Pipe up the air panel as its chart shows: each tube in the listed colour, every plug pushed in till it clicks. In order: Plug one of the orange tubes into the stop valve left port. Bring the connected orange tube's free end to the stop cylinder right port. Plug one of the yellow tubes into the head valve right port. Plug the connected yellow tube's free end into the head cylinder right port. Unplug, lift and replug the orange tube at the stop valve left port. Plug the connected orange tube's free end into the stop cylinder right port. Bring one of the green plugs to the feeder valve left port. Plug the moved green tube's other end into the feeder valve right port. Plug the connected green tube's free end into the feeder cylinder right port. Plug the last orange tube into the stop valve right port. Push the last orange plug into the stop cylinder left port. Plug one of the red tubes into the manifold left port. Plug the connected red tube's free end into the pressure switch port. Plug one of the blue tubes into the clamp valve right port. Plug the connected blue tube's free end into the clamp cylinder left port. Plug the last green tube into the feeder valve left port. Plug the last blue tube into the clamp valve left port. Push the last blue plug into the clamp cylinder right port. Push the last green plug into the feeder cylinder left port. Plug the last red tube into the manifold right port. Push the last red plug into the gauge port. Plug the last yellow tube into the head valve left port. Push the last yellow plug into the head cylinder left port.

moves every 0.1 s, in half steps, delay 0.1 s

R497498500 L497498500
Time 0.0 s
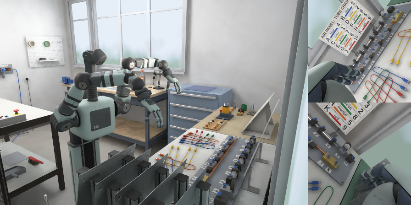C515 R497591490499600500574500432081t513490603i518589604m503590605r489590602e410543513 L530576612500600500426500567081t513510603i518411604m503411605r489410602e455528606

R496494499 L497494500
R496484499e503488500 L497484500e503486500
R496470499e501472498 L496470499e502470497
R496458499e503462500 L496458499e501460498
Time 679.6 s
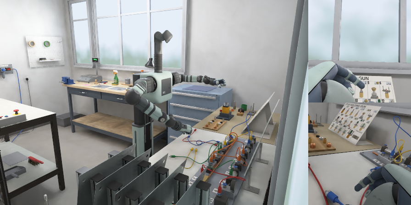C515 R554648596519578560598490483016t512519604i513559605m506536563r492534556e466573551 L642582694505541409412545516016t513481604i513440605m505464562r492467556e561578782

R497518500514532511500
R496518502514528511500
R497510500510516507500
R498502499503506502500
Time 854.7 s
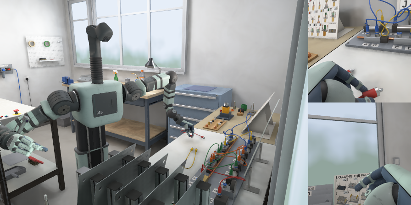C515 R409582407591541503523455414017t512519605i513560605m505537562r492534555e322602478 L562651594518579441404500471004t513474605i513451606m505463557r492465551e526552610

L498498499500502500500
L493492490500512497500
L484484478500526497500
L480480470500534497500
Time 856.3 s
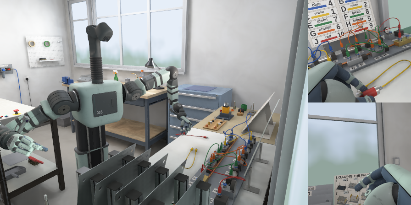C515 R409582407591541503523455414017t512519605i513560605m505537562r492534555e322602478 L546636569471579446420511559003t515473605i513450606m505463557r492465551e527544604

L477476465501540496500
L475476466500538497500
L475478466498538496500
L475478466499538494500
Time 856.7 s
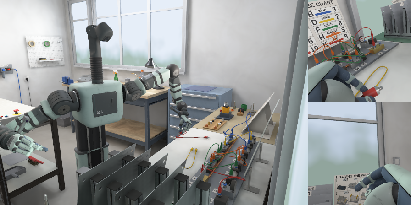C515 R409582407591541503523455414017t512519605i513560605m505537562r492534555e322602478 L541631562460580456441514580004t515473605i513451606m505463557r492465551e528540598

L475476463499538494500
L472476464499536494500
L471474463498534493500
L464468455492532491500
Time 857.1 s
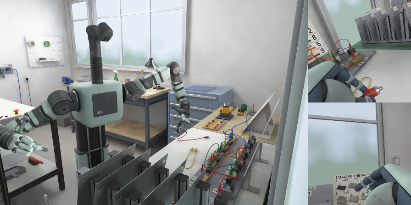C515 R409582407591541503523455414017t512519605i513560605m505537562r492534555e322602478 L535626554453582468467517593004t515473605i513451606m505463557r492465551e528536590

L454460448488530489500t499494498
L447456442487530485500e482460461
L445454438485530483500e476456479
L443452439485530483500e472458481
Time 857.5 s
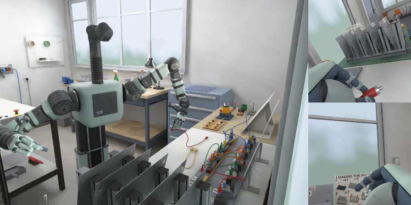C515 R409582407591541503523455414017t512519605i513560605m505537562r492534555e322602478 L525618542454585472491527596004t514473605i513451606m505463557r492465551e526529581

L442452443483532482500
L442452443483532482500
L444452442484532485500
L445454440484530485500
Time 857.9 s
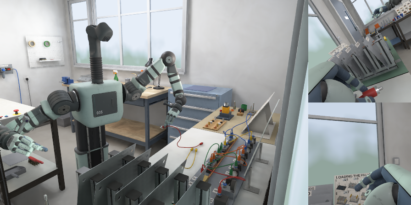C515 R409582407591541503523455414017t512519605i513560605m505537562r492534555e322602478 L513607529459587472518537591004t514473605i513451606m505463557r492465551e519519575

L444454442485530483500
L442452443485532483500
L442452443484532485500
L445454440484530485500
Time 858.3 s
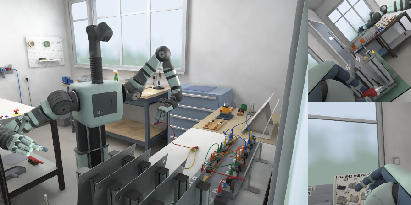C515 R409582406591541503523455414017t512519605i513560605m505537562r492534555e322602478 L501597515463589472544543579004t514473605i513451606m505463557r492465551e511512567

L452458438485530483500
L467468435485526483500
L485480433488518483500
L509498442491500478500
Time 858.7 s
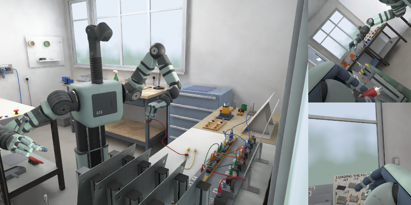C515 R409582406591541503523455414017t512519605i513560605m505537562r492534555e322602478 L492589499470590469566543561004t514473605i513451606m505463557r492465551e502508557

L529514452496484472500
L542524462496478469500
L547530468496476469500t500493498i501507498
L551534473496476469500r500500499e476502462
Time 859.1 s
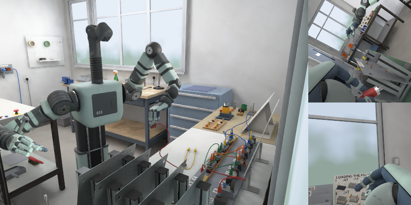C515 R409582406591541503523455414017t512519605i513560605m505537562r492534555e322602478 L501594488495593464565531570004t514473605i513451606m505463557r492465551e497507550

L552534474497476468500m500500499
L552534474497476468500
L551534473496478469500r500500499
L551532473496478469500
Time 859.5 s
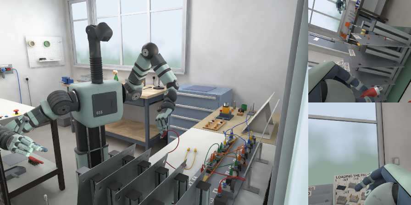C515 R409582406591541503523455414017t512519605i513560605m505537562r492534555e322602478 L512600483520591463558519579003t514473605i513451606m505463556r492465550e493508544

L551534473497476468500
L551534473497476468500
L551536473496476469500
L548538474496478469500e491530456
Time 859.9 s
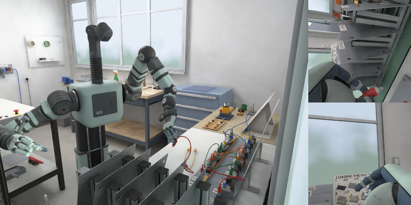C515 R409582406591541503523455414017t512519605i513560605m505537562r492534555e322602478 L525609475550581468545508589003t514473605i513451606m505463556r492465549e488513531

L548538474497478468500e503530467
L548542474497476468500e511534468
L547548475497478470500e520544465
L544556476497484480500e525558461
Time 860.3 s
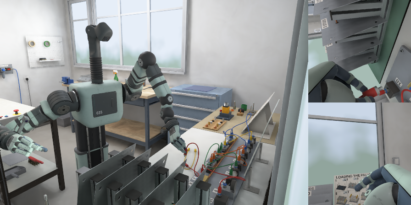C515 R409582406591541503523455414017t512519605i513560605m505537562r492534555e322602478 L535616469569568475532501595003t514473605i513451606m505463556r492465549e490519526

L541566476498492489500e530570460
L536572480499496494500e533572467
L529568485
L519550492
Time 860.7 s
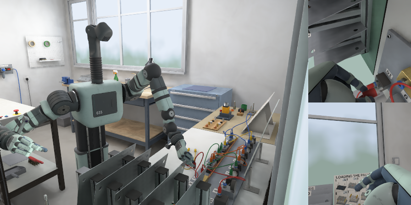C515 R409582406591541503523455414017t512519605i513560605m505537562r492534555e322602478 L544631464576562479527500596003t514473605i513451606m505463556r492465549e496532518

L510532497t500495499i501506498
L504514501r500500501
Lm500500501
hold
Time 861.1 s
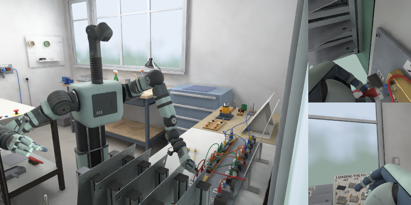C515 R409582406591541503523455414017t512519605i513560605m505537562r492534555e322602478 L546637463576562479527500596004t514474605i514451606m505463556r492465550e499540516

hold
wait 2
L502498504
hold
hold
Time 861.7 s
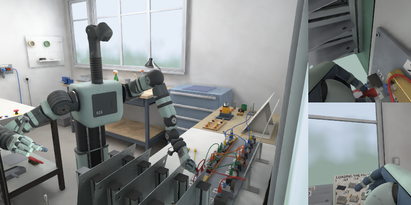C515 R409582406591541503523455414017t512519605i513560605m505537562r492534555e322602478 L547637463576562479527500596004t514474605i514451606m505463557r492465550e499540516

hold
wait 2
L505504504497500500500
L509508504
L508508503497500500500
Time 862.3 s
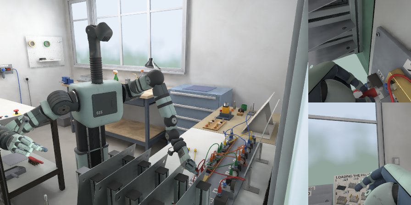C515 R409582406591541503523455414017t512519605i513560605m505537562r492534555e322602478 L547637463576562479527501596004t514474605i514451606m505463557r492465550e500541516

L503506502
L500506503
L500506503
hold
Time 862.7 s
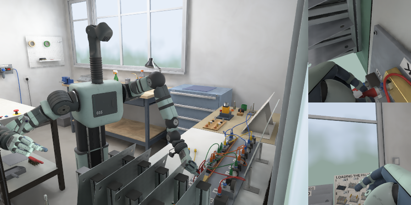C515 R409582406591541503523455414017t512519605i513560605m505537562r492534555e322602478 L548639463576561478527502596004t514474605i514451606m505463557r492465550e501543516

L499502504
hold
hold
L500502503t502491497i501508497
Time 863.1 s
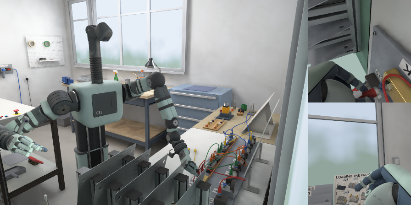C515 R409582406591541503523455414017t512519605i513560605m505537562r492534555e322602478 L548639463576561478527502596004t513474605i514451606m505463557r492465550e501543516

L500504503t502483494i502516494
Lt504474489i505525488m500500499r500500499
Lt504471486i506529484m500500498r500500498
hold
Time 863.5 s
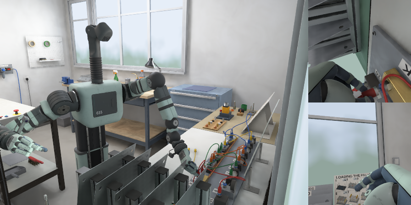C515 R409582406591541503523455414017t512519605i513560605m505537562r492534555e322602478 L548639463576561478527502596002t513472604i513452606m505463557r492465550e501543516

Lm500500498r500499498
Lm500500498
hold
hold
L499504504499500502500
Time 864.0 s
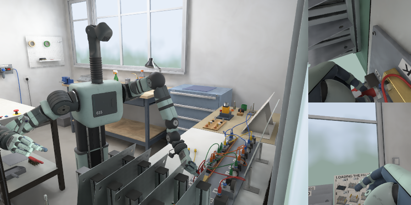C515 R409582406591541503523455414017t512519605i513560605m505537562r492534555e322602478 L548639463576561478527502596001t513471604i513452606m506463554r492464548e501543516

L501508506496500502500
L502512507496500502500
L502512507496500502500
L501512506
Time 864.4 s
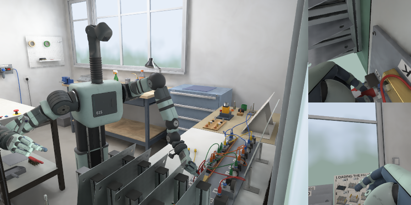C515 R409582407591541503523455414017t512519605i513560605m505537562r492534555e322602478 L548640463576561476527504596001t513471604i513451606m506463554r492464548e502544516

L501510506
hold
hold
L500514507499500502500
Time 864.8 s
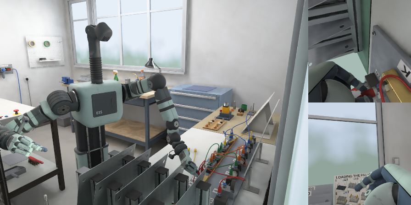C515 R409582406591541503523455414017t512519605i513560605m505537562r492534555e322602478 L548640463576561476527506596001t512471604i513451606m506463554r492464548e502545516

L500518507496500502500
L500520507495500504500t506473487m500499499r500500499
L501522508
L501520508500500503500
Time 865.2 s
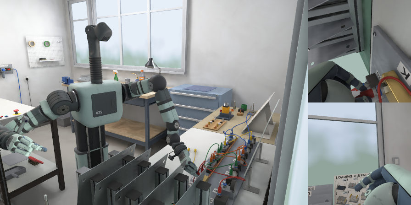C515 R409582407591541503523455414017t512519605i513560605m505537562r492534555e322602478 L548641463575560473527510596001t510470603i513451606m506462553r492464547e503547516

Lt509474487
L501514508
hold
hold
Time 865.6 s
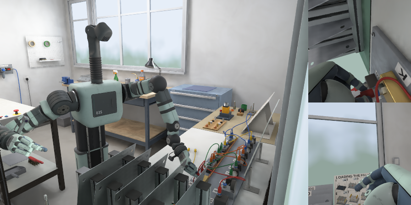C515 R409582407591541503523455414017t512519605i513560605m505537562r492534555e322602478 L548642463575560472527510596001t511470604i513451606m506462553r492464547e503548515

L501506506t506480492i504523490
L499500504t502493498i501508497
L499500504t499500500i499500500
L498500503t499500500i499499500
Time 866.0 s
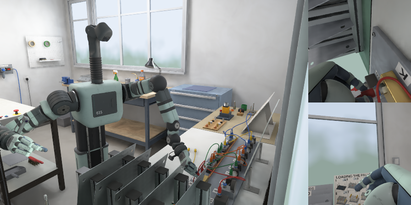C515 R409582406591541503523455414017t512519605i513560605m505537562r492534555e322602478 L548642463575561473527510596003t512471604i513450606m506462553r492464547e503547516

L491492506t500501500
L483482509i500500499
L469464514t501503499i500498499
L461448515498498503500t501506500i500493499m500501502r500501502
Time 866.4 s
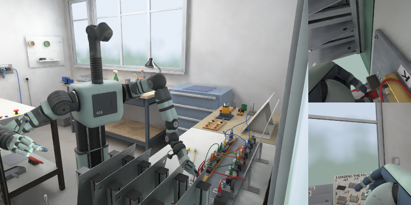C515 R409582406591541503523455414017t512519605i513560605m505537562r492534555e322602478 L545639464575561473527509596004t511472604i513449606m506462553r492464547e502545516

L466436515497492513500t501509501i500491500m500501503r500501504
L479428511498486526500t501506501m500501506r500501504
L492424511497482533500r500501505
L499424512497482533500i500499500m500500505r500501504
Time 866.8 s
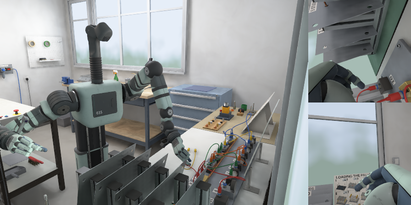C515 R409582406591541503523455414017t512519605i513560605m505537562r492534555e322602478 L538623467566572478516515598016t513480604i513440605m506463558r492465551e498526524

L503424515496482532500t500501500m500500504r500501504
L504426521496482532500e500444566
L509428524497482533500
L512428527496482535500i500501500
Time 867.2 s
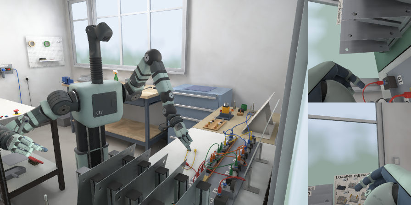C515 R409582406591541503523455414017t512519605i513560605m505537562r492534555e322602478 L538610470551584483500519598017t513481604i513440605m506463562r492466555e497516535

L513428530495482534500
L514428531493482532500
L514430531489484532500
L513430533486486532500
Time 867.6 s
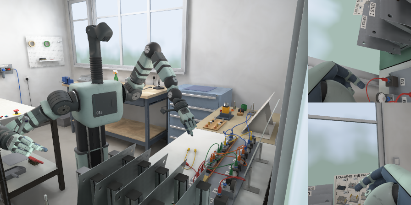C515 R409582406591541503523455414017t512519605i513560605m505537562r492534555e322602478 L540594477530594484482522596016t513481604i513441605m506463562r492466555e497507550

L513430533486486532500
L515432534484486531500
L515432534484486531500
L515434537484488531500
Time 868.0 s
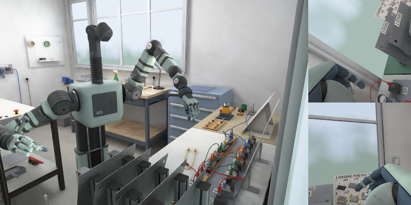C515 R409582406591541503523455414017t512519605i513560605m505537562r492534555e322602478 L542579483509596475466527590016t513481604i513441605m506463562r492466555e498503566

L517438541484488531500e493494545
L519444547483486532500e461480495
L519450555478486529500e453478469
L517458561475488523500e475490483
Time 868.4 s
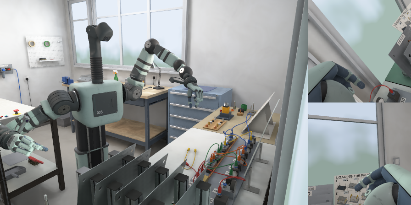C515 R409582407591541503523455414017t512519605i513560605m505537562r492534555e322602478 L545566492490592463451528582016t513481604i513441605m506463562r492466555e495501575

L518476569472490524500e504502508
L523494575472490524500e525510524
L526512575472488524500e538518526
L524526571472488524500e546524525
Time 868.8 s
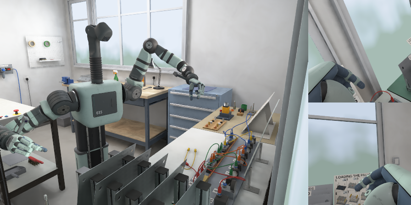C515 R409582406591541503523455414017t512519605i513560605m505537562r492534555e322602478 L549562506479580444439534571016t513481604i513441605m506463562r492466555e494501575

L520536566470488520500e555532524
L517544563471488515500e562540537
L514550561467486513500e562552557
L513552558467484510500
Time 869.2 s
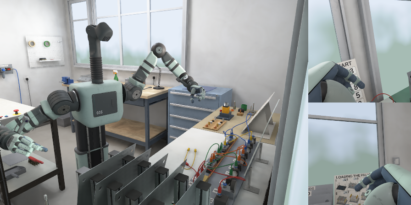C515 R409582406591541503523455414017t512519605i513560605m505537562r492534555e322602478 L553570519475562426428539557016t513481604i513441605m506463562r492466555e505507582

L513552555468486509500
L512548547471488505500e547576576
L507530528482492504500
hold
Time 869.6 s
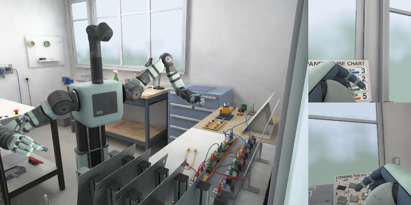C515 R409582407591541503524455414017t512519605i513560605m505537562r492534555e322602478 L557581529480542411420545539016t513481604i513441605m506463562r492466555e517522598

L497500500
hold
hold
hold
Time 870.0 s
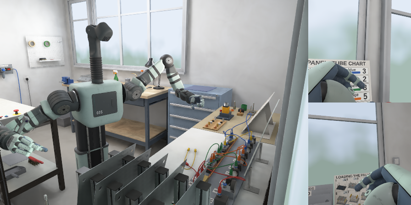C515 R409582406591541503523455414017t512519605i513560605m505537562r492534555e322602478 L556581529480541411420545539016t513481604i513441605m506463562r492466555e518525600

hold
R499498504
L497498500
R499500502
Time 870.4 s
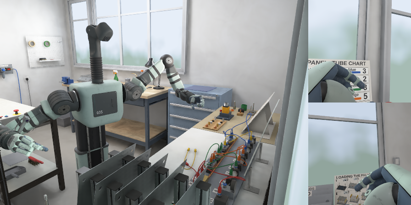C515 R409582407591541503523455414017t512519605i513560605m505537562r492534555e322602478 L557581530480541411420545539016t513481604i513441605m506463562r492466555e518525600

hold
hold
B500503505
B499510518
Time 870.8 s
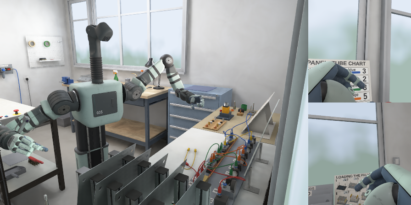C515 R410582407591541504524455414017t512519605i513560605m505537562r492534555e323602478 L557581530481541411420545539016t513481604i513441605m506463562r492466555e518525600

B497520535
B495529550
B494534558
B493534560
